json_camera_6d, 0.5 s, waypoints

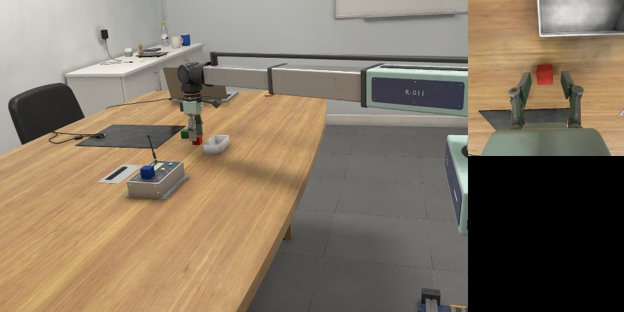R -139 -77 1774, 6 94 34, -29 34 -89, 55. Base. Camera 551, -7 -94 -34
{"arm": {"position": [-0.139, -0.077, 1.774], "rotation": [0.955, 0.041, -0.295, -0.291, 0.340, -0.894], "gripper": 0.055}, "base": [0.000, 0.000, 0.000]}

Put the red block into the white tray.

{"arm": {"position": [-0.136, -0.066, 1.778], "rotation": [0.950, 0.042, -0.310, -0.305, 0.342, -0.889], "gripper": 0.015}, "base": [0.000, 0.001, 0.000]}
